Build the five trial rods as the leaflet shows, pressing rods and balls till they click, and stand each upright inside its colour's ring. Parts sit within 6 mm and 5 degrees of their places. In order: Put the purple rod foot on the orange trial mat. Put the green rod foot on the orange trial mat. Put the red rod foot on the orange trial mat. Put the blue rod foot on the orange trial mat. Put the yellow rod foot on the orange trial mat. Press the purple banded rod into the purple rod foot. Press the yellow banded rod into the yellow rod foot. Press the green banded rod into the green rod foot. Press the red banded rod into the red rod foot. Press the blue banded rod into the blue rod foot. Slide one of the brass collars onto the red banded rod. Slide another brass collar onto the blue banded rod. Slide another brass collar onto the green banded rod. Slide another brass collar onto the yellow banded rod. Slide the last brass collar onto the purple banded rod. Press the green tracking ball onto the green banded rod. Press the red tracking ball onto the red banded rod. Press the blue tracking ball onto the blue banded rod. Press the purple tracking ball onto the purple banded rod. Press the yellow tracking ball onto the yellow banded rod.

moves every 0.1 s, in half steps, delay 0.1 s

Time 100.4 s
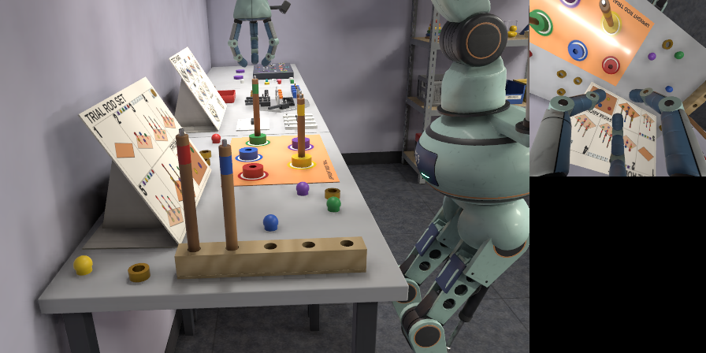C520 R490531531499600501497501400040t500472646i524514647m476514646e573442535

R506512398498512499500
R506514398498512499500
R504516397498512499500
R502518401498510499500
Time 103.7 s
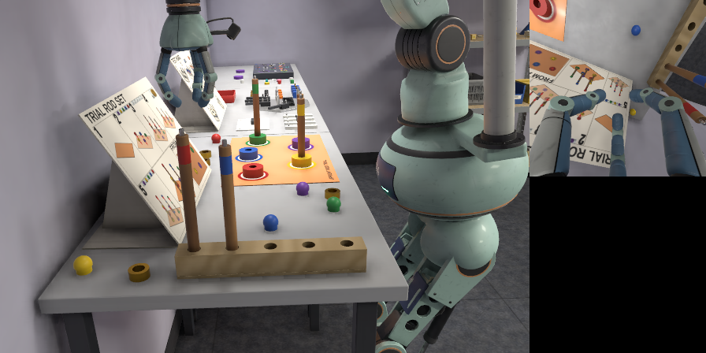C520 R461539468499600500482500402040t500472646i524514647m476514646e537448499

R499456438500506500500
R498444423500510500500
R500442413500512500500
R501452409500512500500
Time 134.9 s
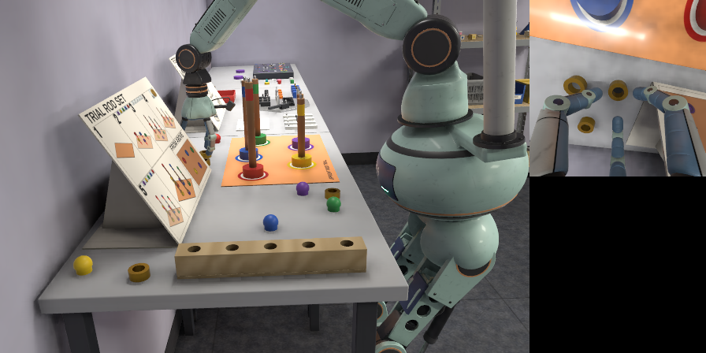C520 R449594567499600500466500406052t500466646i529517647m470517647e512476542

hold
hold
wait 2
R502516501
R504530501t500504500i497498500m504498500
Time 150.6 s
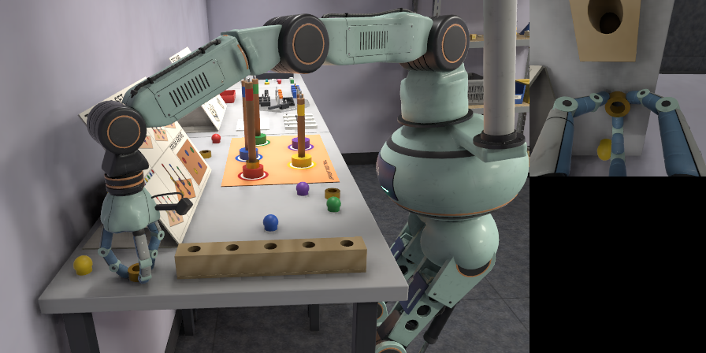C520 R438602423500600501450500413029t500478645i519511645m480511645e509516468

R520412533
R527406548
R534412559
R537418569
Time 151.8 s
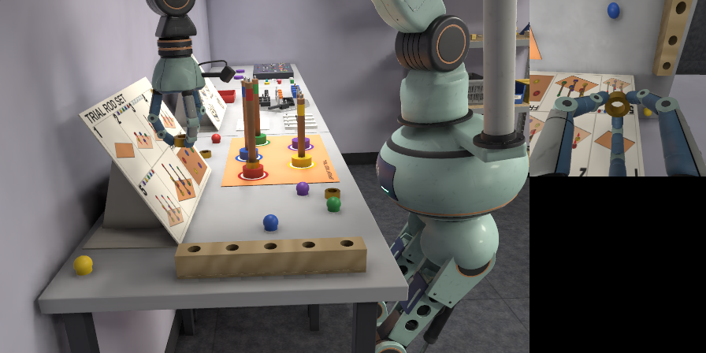C520 R457554463499600500450499414029t500478645i519511645m480511645e530454495

R527446595501508498500
R526448597501508498500
R524450596501510498500
R524452598501510498500
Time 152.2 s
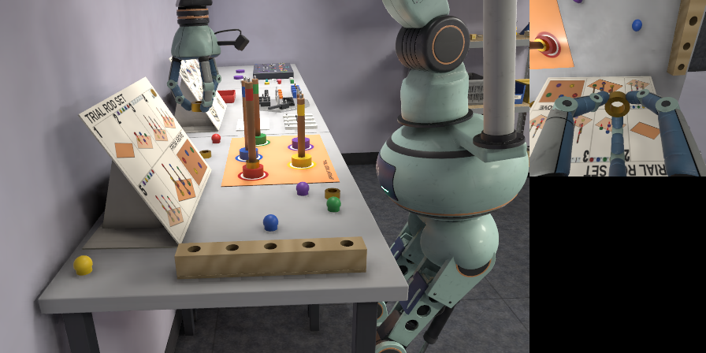C520 R463543484499600499445499417029t500478645i519511645m480511645e540444506

R523456600503510499500
R521460599503510499500
R519462601501510498500
R518462602500510500500
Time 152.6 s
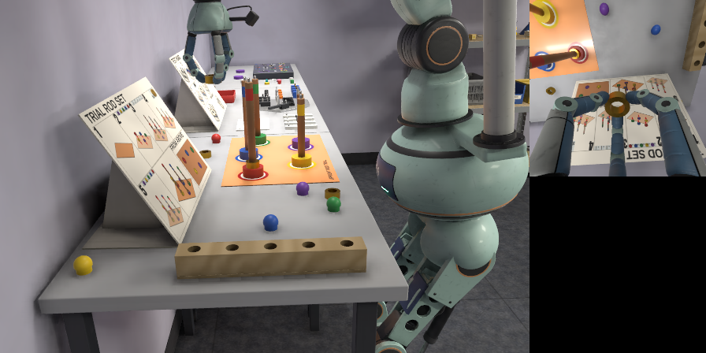C520 R469533505499600500439499421029t500478645i519511645m480511645e549439514

R519466605503510499500
R518470607503512499500
R519474605503512499500
R518480607502510501500
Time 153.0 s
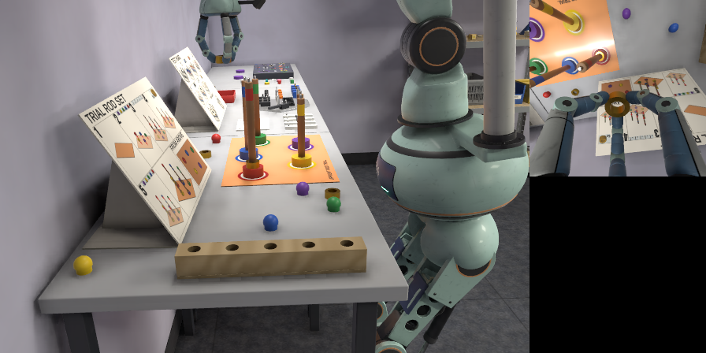C520 R473526528500600499432499426029t500478645i519511645m480511645e555436519

R518484609500510500500
R516490608501510498500i487492494m515492493
R517498611503508499500
R516512606502508501500
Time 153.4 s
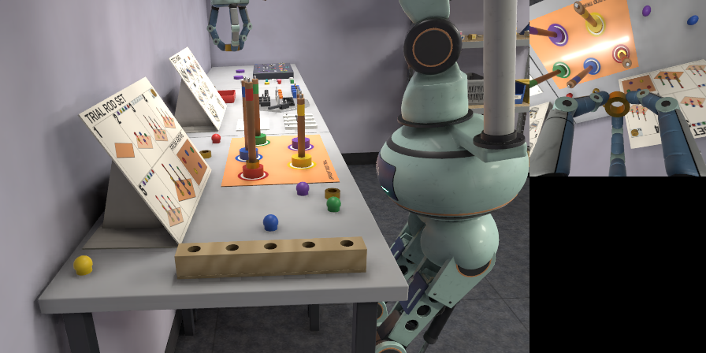C520 R477522551500600499427499432029t500478645i519511645m480511645e556436524

R516524602502508501500
R514546584
R509562563503502499500
R505564534
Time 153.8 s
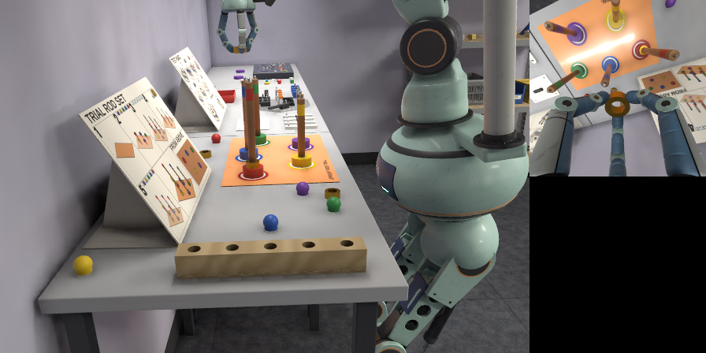C520 R480526571500600499424499435029t500478645i520511645m480511645e552439531

R503552510
R500528500
R501510498
hold
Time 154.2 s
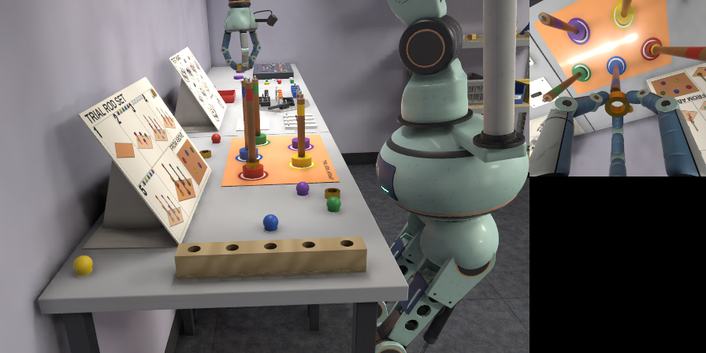C520 R481539577500600500423500436029t500478645i520511645m480511645e548441534

hold
hold
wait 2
R501512503
R504522506
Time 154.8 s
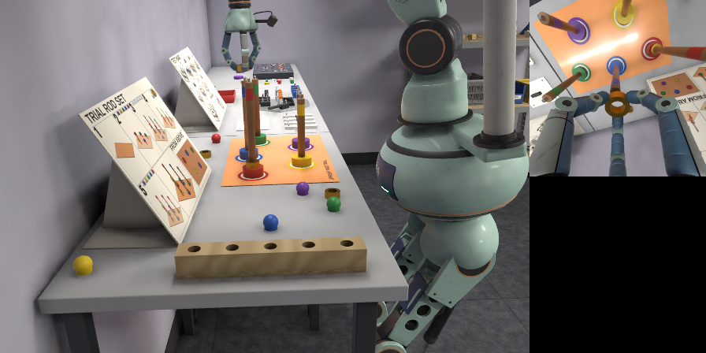C520 R481539577500600500423500436029t500478645i520511645m480511645e548441534

R505526504
R504526501
R500522500
R500516500
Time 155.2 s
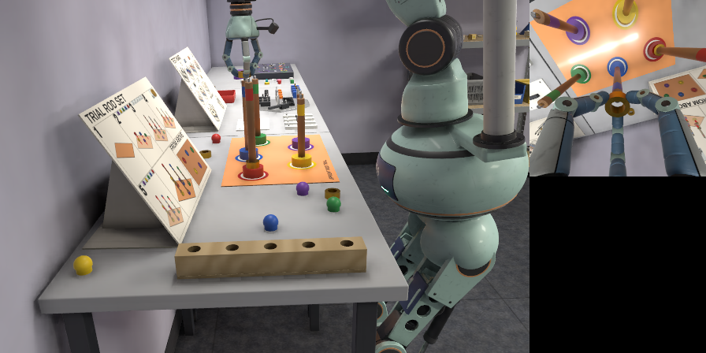C520 R482544578500600500423500436029t500478645i520511645m480511645e547442535

R500512500
R500510500
R500506500
hold
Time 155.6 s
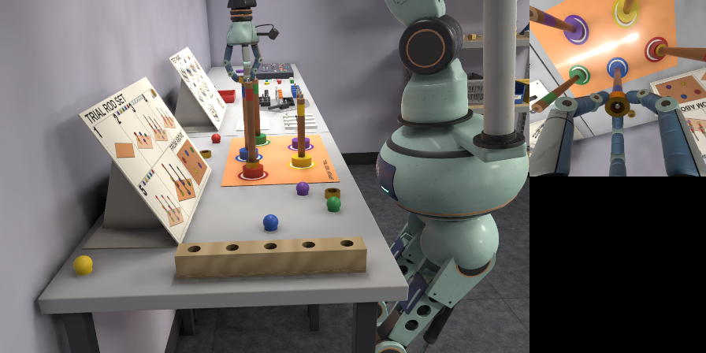C520 R482547578500600500423500436029t500478645i520511645m480511645e546443536

hold
R500510500499500504500t500509497i488494495m512492494
R502520501495500507500t500506498i491496497m509493496
R504524501486500514500t500505498i493497497m507495497
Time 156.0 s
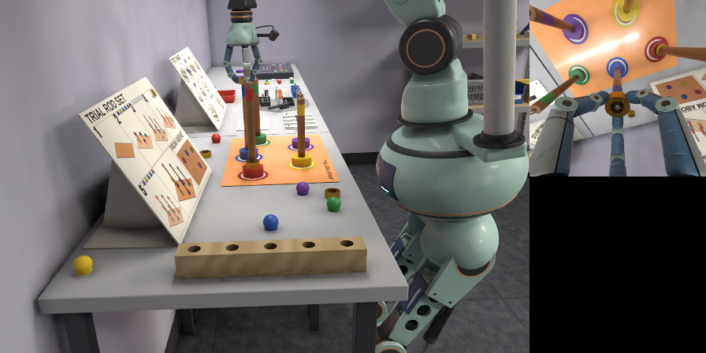C520 R482548578499600500424499436029t500478646i520511645m480511645e546443536

R503524503478500524500t500504498i495498498m506496498
R505526504477500528500t500503499i496498499m505497498
R505526504477502528500i497499499
R505528504477502528500t500502499m504497498
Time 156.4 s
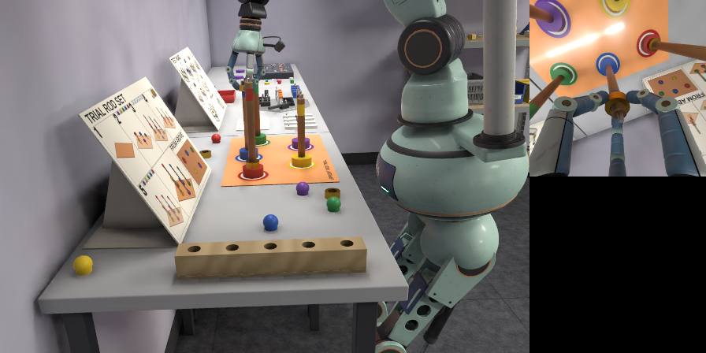C520 R482553578487598488425482436030t500477646i520511646m479511646e547443540

R504530506476500530500i498499499m504497498
R504530506476500530500
R503530503480500527500t500502500
R501542503487500517500
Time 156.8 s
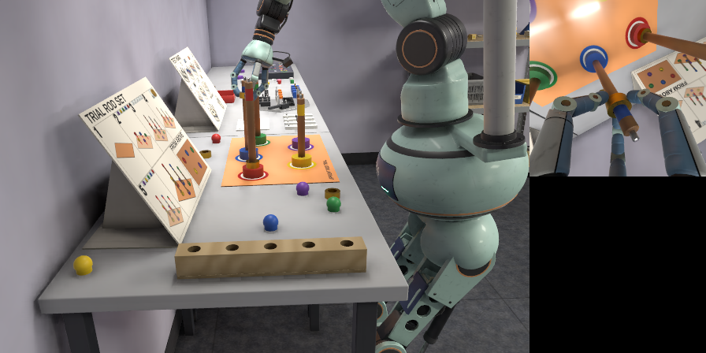C520 R483560578465589470432454443032t500477645i521512646m479512646e547446548

R499554502t500502500
R500560500i497499499m504498499
R500560500t500501500m504499499
R502560501
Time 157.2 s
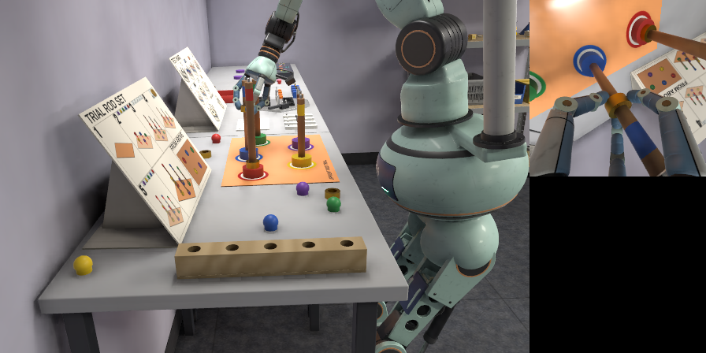C520 R483569578458584465436446446031t500477646i521511646m479511646e543452555

R502560501
R500560500
R500558500
R502546501
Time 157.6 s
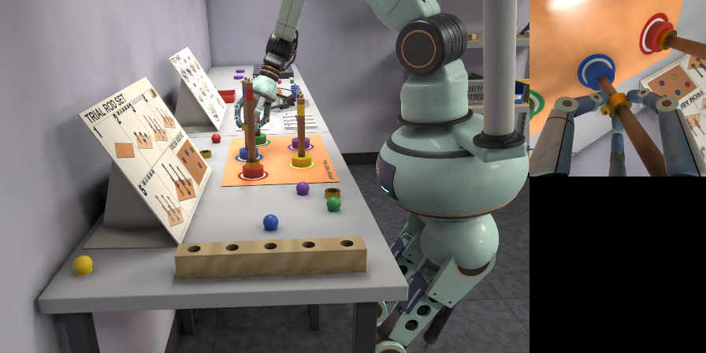C520 R483584578458584465436446446031t500477646i521512646m480511646e537459561

R502532501
R502522501m503499499
R502520501
R500512500
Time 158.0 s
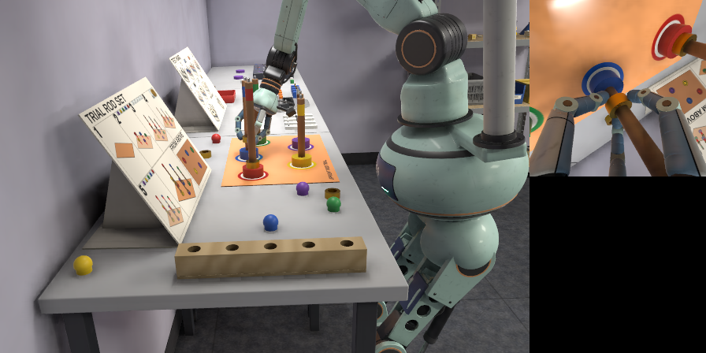C520 R483591578458584465436446446031t500478646i521512646m480511646e534464564

hold
hold
R500498500i497499499m502499499
R500496500i499500500m501500500
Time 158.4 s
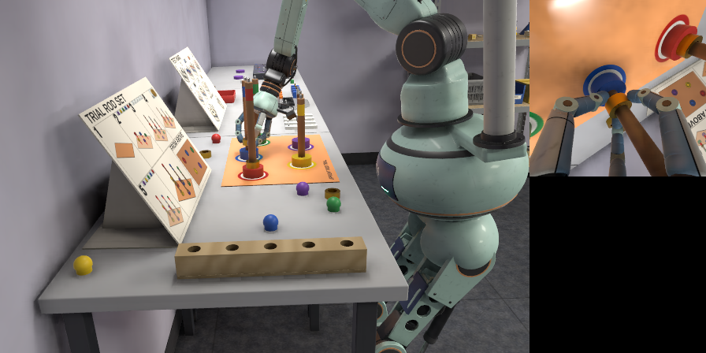C520 R483594578458584465436446446031t500478646i521512646m480511646e534465565

R502494501t500499500i501501500m499501500
R502494501t500497500i503502500m497502500
R503494503t500494500i505503500m496503500
R503494503t500490500i506504500m493505500
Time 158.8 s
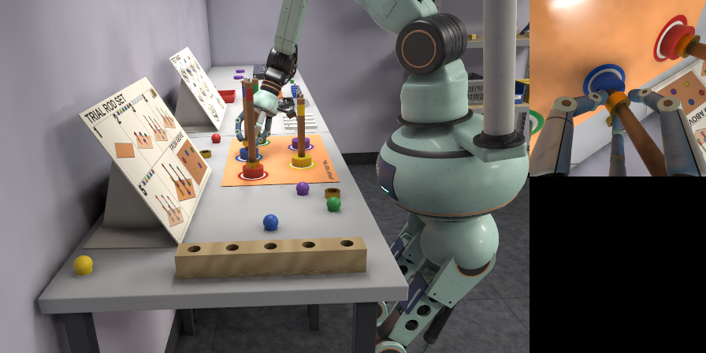C520 R483593578458584465436446446036t500475646i523513646m477513646e534465565

Rt500491500m495503500
Rt500495500
Rt500499500
Rt500501500
R500496500
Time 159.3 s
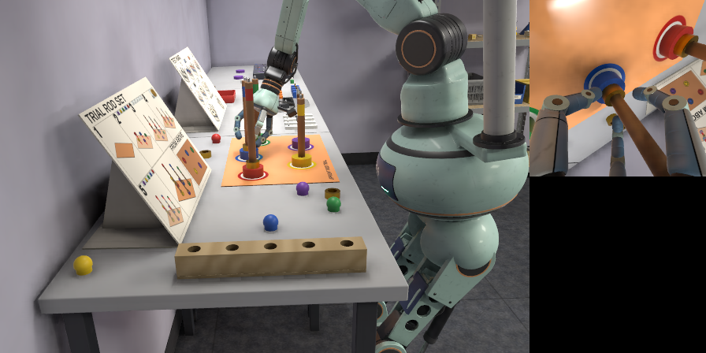C520 R483592579458584465436446446051t500466646i529516647m472516646e535464565

R500478500
R500452500
R500424500
R500404500
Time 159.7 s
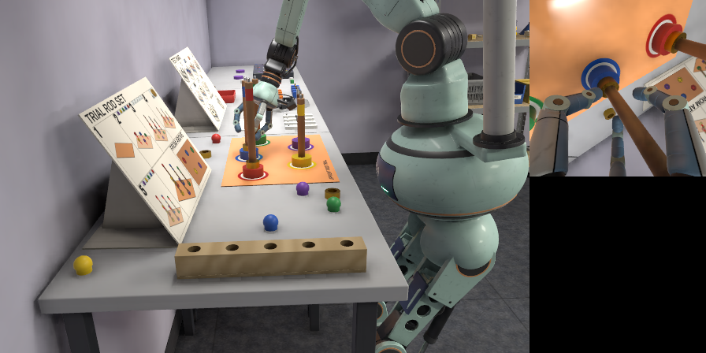C520 R483585579458584465436446446050t500466646i529516647m472516646e537461562

R500396500
R500392500
R500396500
R500396500
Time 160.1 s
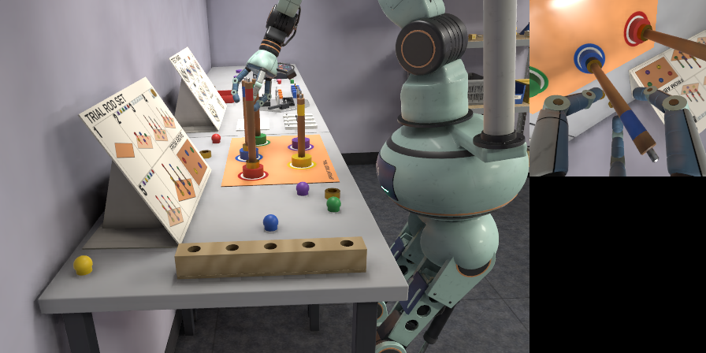C520 R483562579458584466436446446050t500467646i529516647m472516646e546449553

R500396500
R497398501i501501500m499501500
R491418501
R478440503
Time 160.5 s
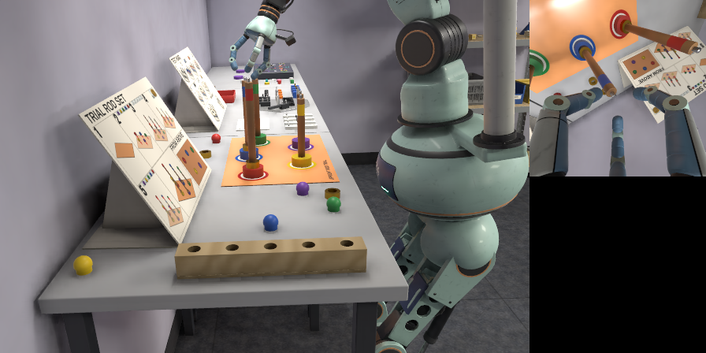C520 R483540579458584466435446446051t500467646i529517647m472516646e554441543

R452454510502502494500
R427470514507504486500
R412500514511504481500
R407530515514506480500
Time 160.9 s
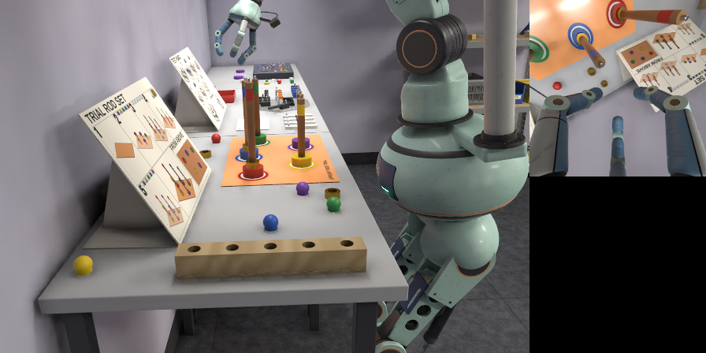C520 R472531581464588470431453445052t500467646i530517647m471517646e552442542

R416558514515508476500
R428574510518510475500
R442588507520510475500
R453598506520510475500
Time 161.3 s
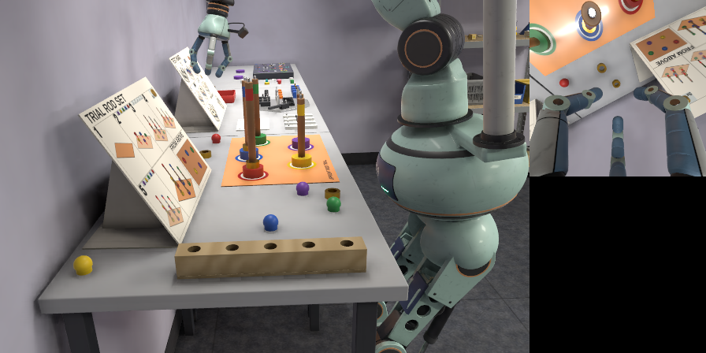C520 R455544584480596483420474445052t500467646i530517647m471517646e536453547

R466604505519510477500
R476608502518508479500
R487608500514506484500
R494606500510506489500
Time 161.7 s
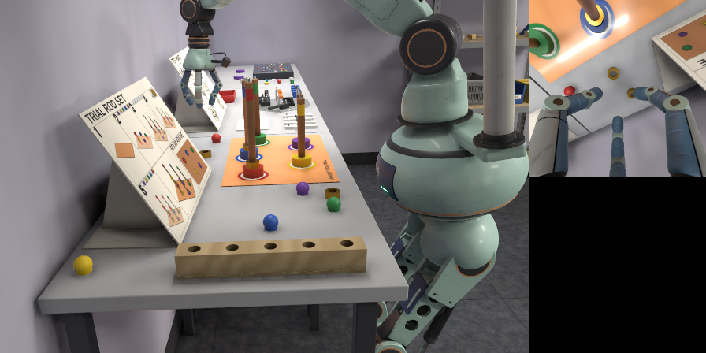C520 R448567586496600496414495448052t500467646i530517647m471517646e521467549

R498606499
R500600500503500499500
R500580500
R500554500
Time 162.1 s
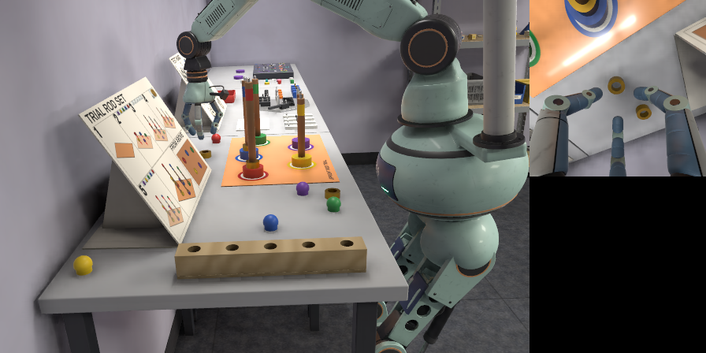C520 R448589586501600499413500450052t500467646i530517647m471517646e514479551

R500526500
R502510501
R500500500
hold
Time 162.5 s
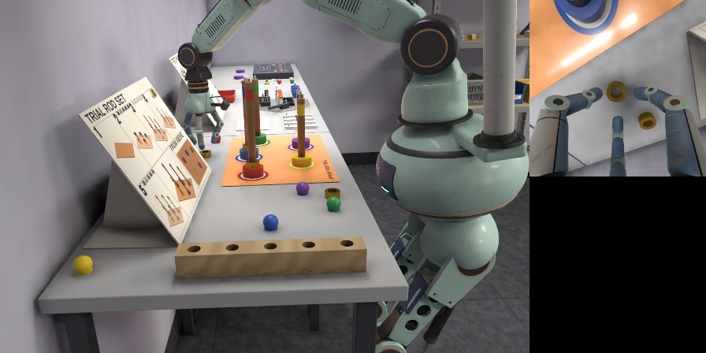C520 R448594586500600500414500450052t500467646i530517647m471517646e512483552

hold
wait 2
R504514501
R508528501t500503500i496498500m503498500
R506534500t500503499i495497498m504498499
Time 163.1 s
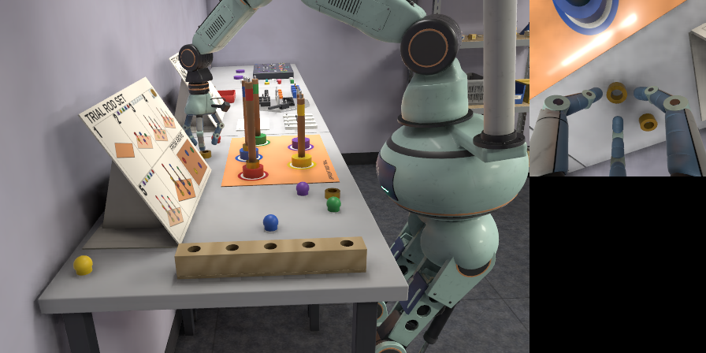C520 R449596586500600500414500450052t500467646i530517647m471517646e512484552

R502534501t500503500i497498500m502498500
R500530500t500504499i495497499m504497499
R500522500t500501501i500500501m500500501
Rt500503500i495497499m505497499
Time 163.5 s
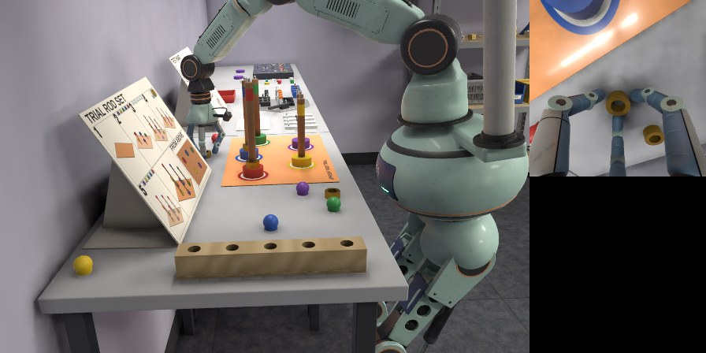C520 R449603586500600500414500450041t500471646i524514646m475514646e510488553

Rt500498501i502501501m498501501
R500506500
Rt500510501i493496501m508496501
Rt500503499i495497499m504498499
Rt500509497i488493495m512493496
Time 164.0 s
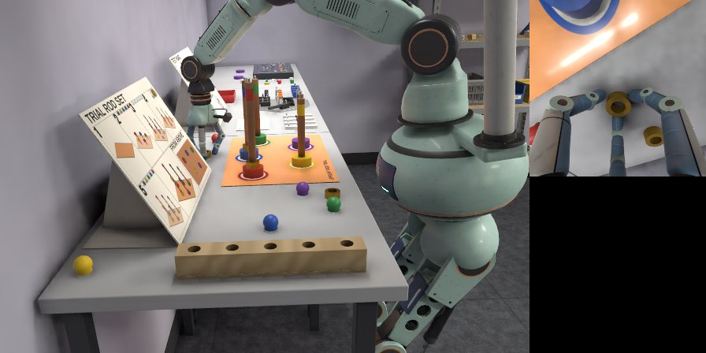C520 R449603586500600500413500450038t500473647i523513647m477513646e510488553

Rt500511495i484491492m515491492
Rm514493494
Rt500510496i486493494
hold
hold
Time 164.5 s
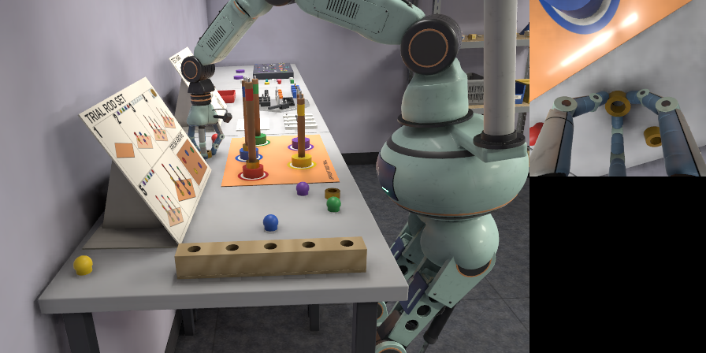C520 R449603586500600500414500450029t500477645i520511645m480511645e510488553

R500484500
R500462500
R497432501
R499412504
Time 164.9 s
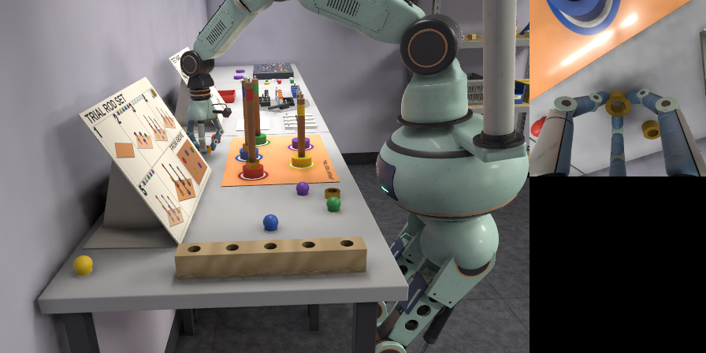C520 R449598586500600500414500450029t500477645i520511646m480511645e511486552

R498402510
R498398516
R503402522
R507400526500498500500
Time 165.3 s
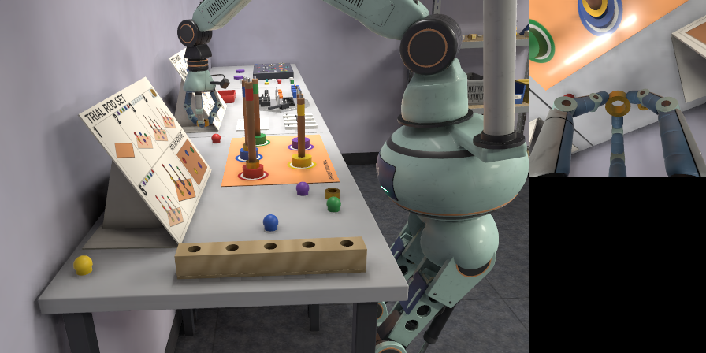C520 R449576589500600500413500450029t500477645i520511646m480511645e516476551

R515402529500496500500
R522406534500494500500
R530410534500492500500
R538414537501492498500
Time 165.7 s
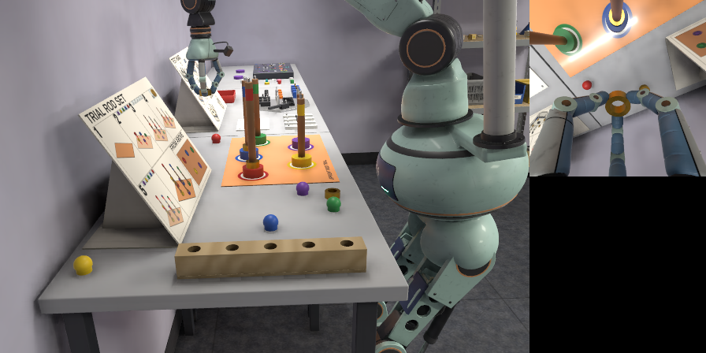C520 R453555595499600500415499447029t500477645i520511646m480511645e522467551

R546420538501490498500
R556426540500490500500
R566438541498490499500
R575448545500492500500
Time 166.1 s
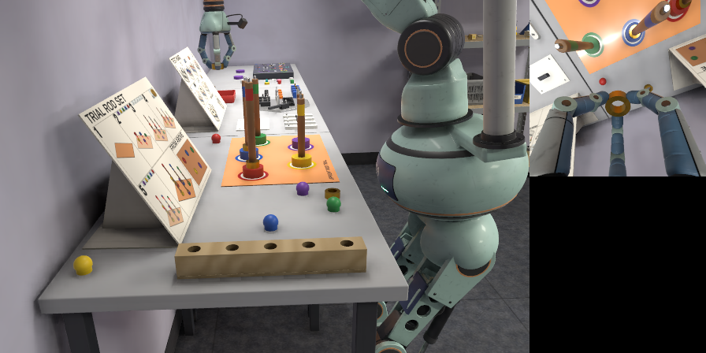C520 R463538604499600500419499441029t500477645i520511646m480511645e531459552

R584474544501492498500
R587498541501492498500
R579524533
R564542528500498500500
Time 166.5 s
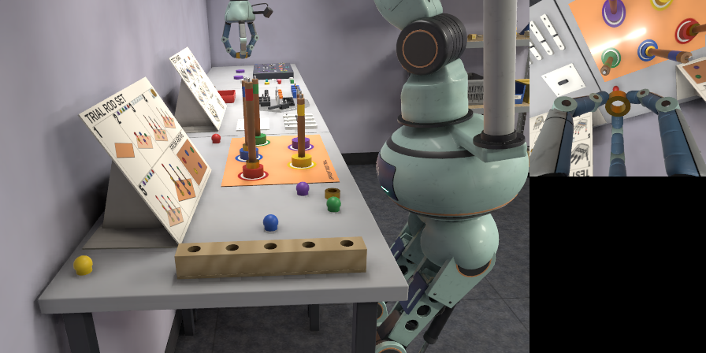C520 R482535613499600500423500436029t500477645i520511646m480511645e541452553

R539546516
R515536506
R504520501
R500508500
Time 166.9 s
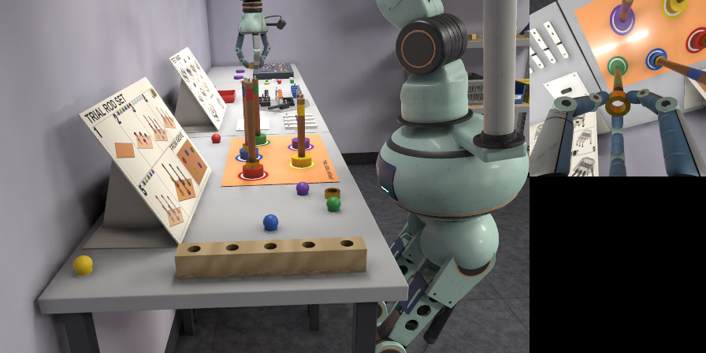C520 R489543616499600500423499436029t500477645i520511646m480511645e544451554

hold
Ri486492493
hold
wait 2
R501510498
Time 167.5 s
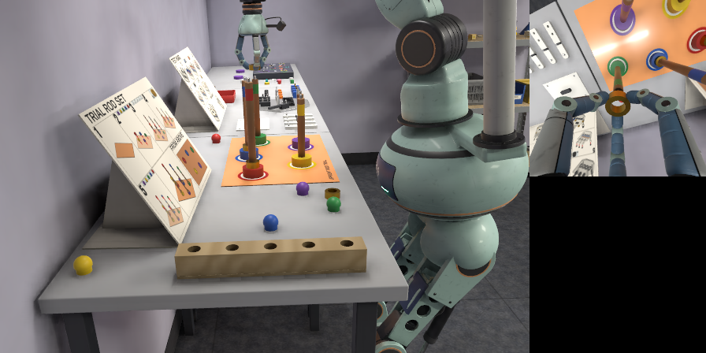C520 R489544616500600500423500436029t500477645i520511646m480511645e543451555

R499522497
R498528499
R500526500
R500520500
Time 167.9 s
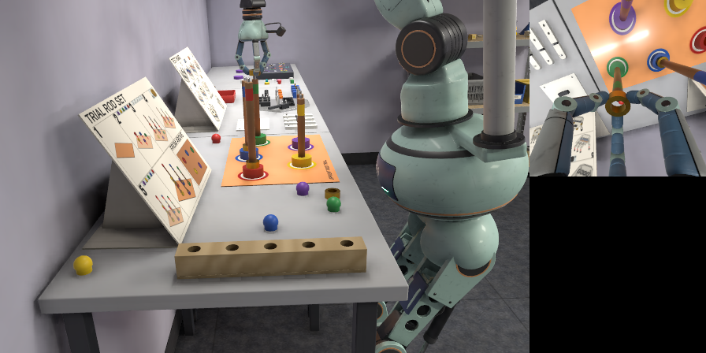C520 R489548616500600500423500436029t500477645i520511646m480511645e542452555

R501514498
R500512500
R500512500
hold
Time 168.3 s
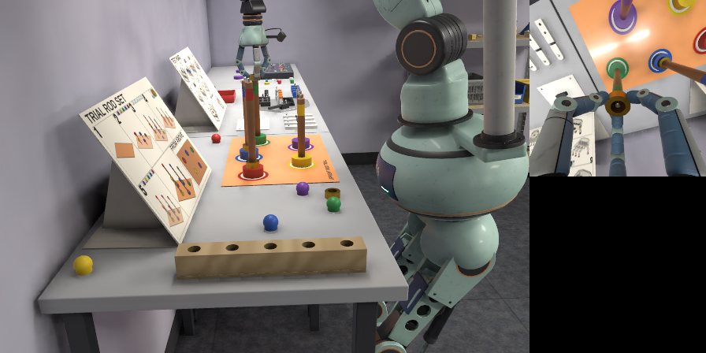C520 R489551615500600500423500436029t500477645i520511646m480511645e541453556

hold
hold
R500510500497500501500t500506498i489494495m510496496
R501520503493500506500t500504499i491496496m508497497
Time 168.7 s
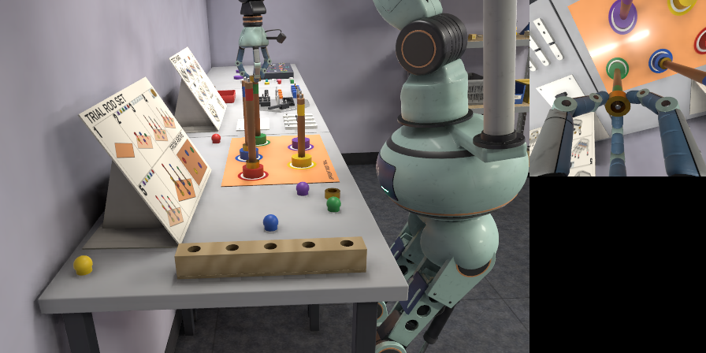C520 R489552615500600500423500436029t500477645i520511646m480511645e541453556

R503524503487500517500t500502499i493497497m506498498
R505524504480500525500i494498498m504499499
R505526504477500528500t500501500i495498498
R505528504476500530500i496498498m503499499
